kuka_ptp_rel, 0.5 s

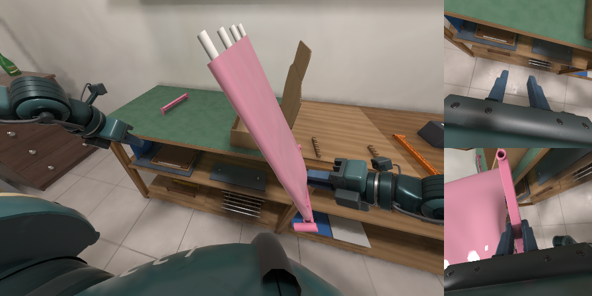R joints 100 76 -111 137 -98 21 76, 388 -118 124, 41 75 -51, -1 -56 -83, 15. L joints 32 114 -30 137 -94 51 42, 373 368 150, 54 -2 -84, -1 -100 1, 36. Torso joints 258. Base. Head 15 42. Camera 110 22 433, 72 19 -67, 26 -97 0

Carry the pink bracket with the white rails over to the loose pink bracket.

R: PTP_REL {A1 0.00, A2 0.03, A3 -0.01, A4 -0.01, A5 0.08, A6 -0.02, A7 -0.09}
R: GRIP(0.0)
L: PTP_REL {A1 -0.02, A2 -0.02, A3 0.06, A4 0.02, A5 -0.01, A6 0.05, A7 0.04}
SET_base({forward 0.0, left 21.5, turn_left 0.00})
